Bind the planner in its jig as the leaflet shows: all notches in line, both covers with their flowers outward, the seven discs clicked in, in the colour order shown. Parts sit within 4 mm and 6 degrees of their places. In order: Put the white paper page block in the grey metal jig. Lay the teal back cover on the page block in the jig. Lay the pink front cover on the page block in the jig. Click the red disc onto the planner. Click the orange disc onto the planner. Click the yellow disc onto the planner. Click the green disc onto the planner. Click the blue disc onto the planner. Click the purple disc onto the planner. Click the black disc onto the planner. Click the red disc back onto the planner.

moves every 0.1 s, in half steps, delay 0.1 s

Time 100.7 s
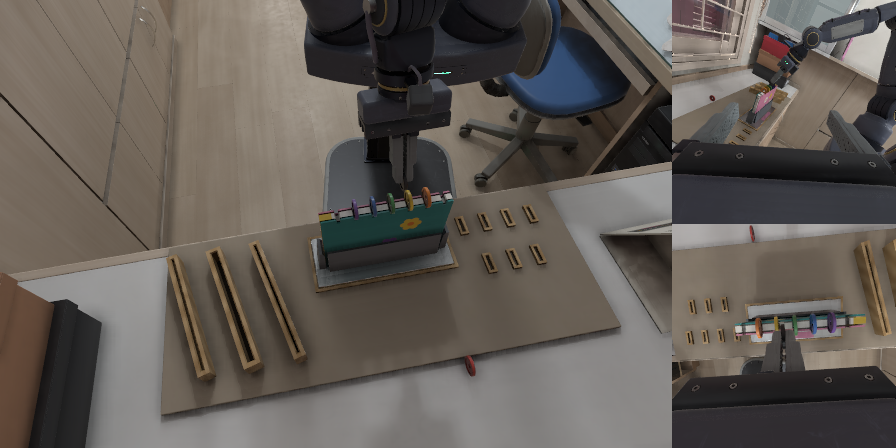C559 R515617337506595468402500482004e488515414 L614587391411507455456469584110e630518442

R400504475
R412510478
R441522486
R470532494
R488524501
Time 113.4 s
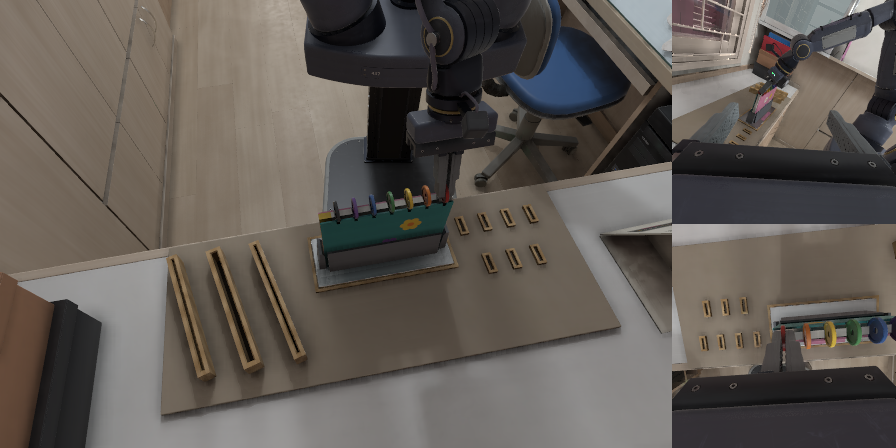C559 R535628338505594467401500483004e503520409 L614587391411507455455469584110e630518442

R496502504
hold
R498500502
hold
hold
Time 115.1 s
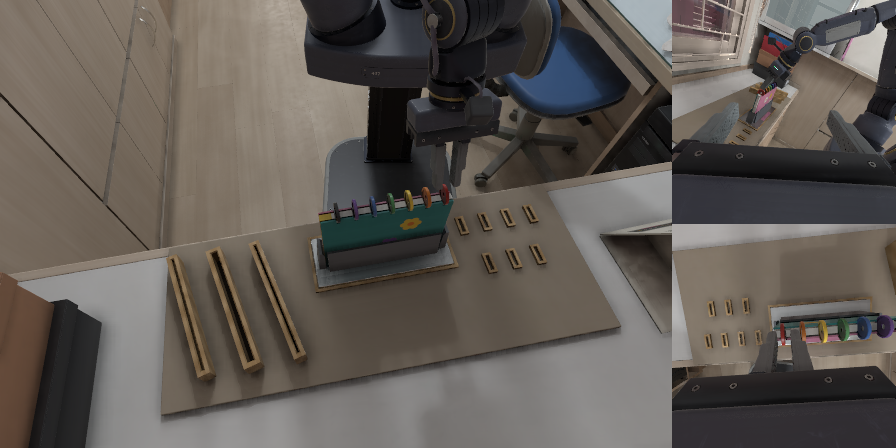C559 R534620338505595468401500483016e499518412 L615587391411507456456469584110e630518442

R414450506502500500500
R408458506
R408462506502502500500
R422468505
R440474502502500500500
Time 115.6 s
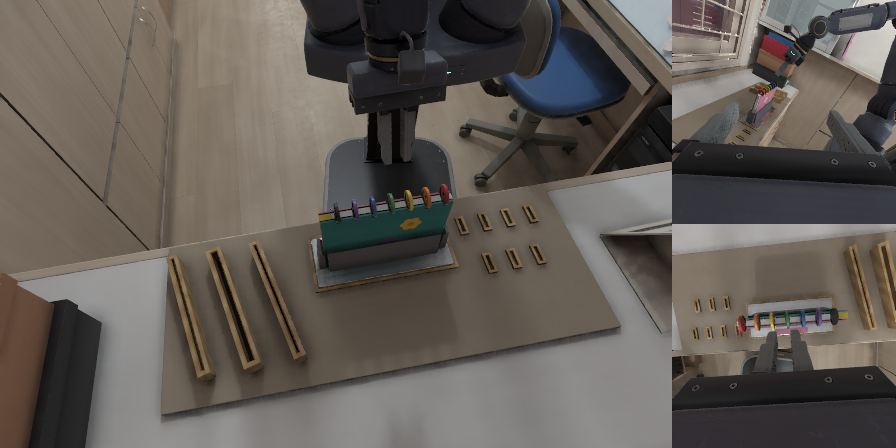C559 R513607339506595469401500483016e482512420 L614587391411507456456469584110e630518442

R464486502
R484494501
hold
hold
hold
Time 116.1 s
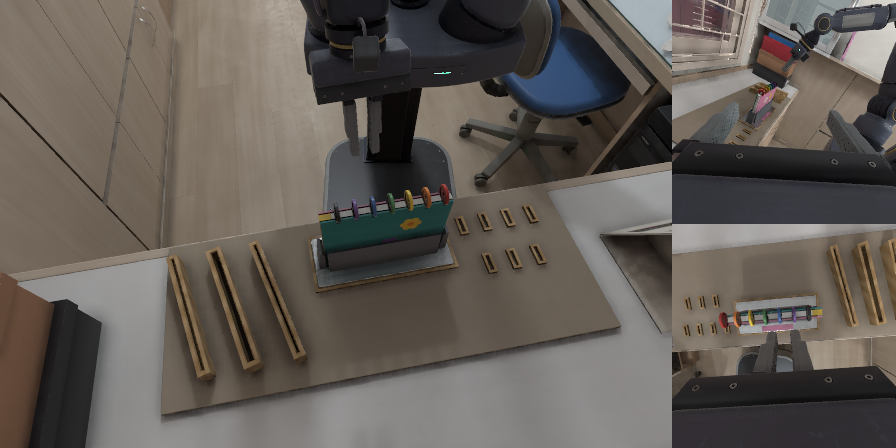C559 R504603340506595470401501483016e477511423 L614587391411507455455469584110e630518442

hold
R498498502
hold
hold
hold
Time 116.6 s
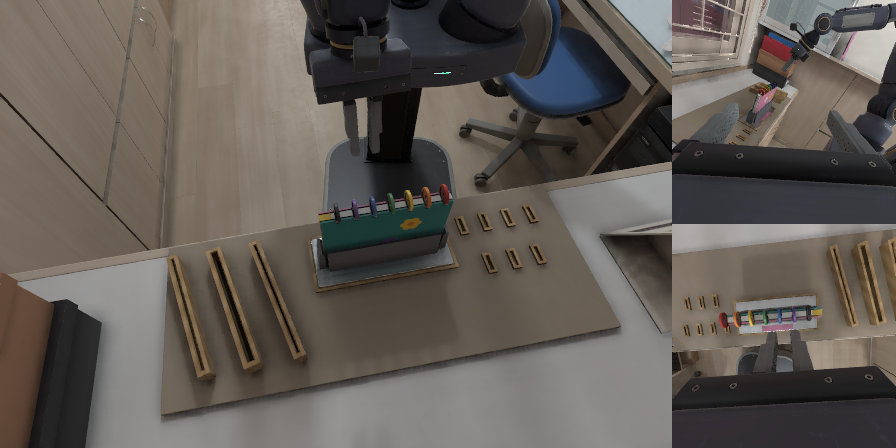C559 R504603340505595470401500483016e477511423 L614587391411507456455469584110e630518442

hold
hold
hold
hold
hold
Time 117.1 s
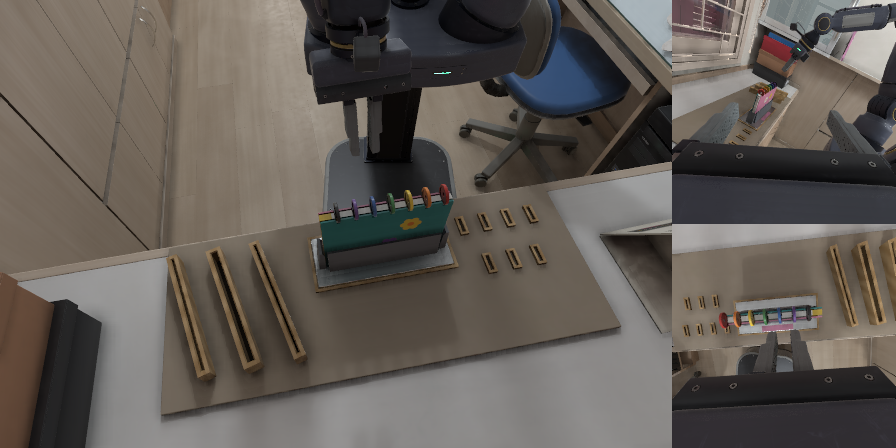C559 R504603340506595470401500483016e477511423 L614587391411507456455469584110e630518442

done
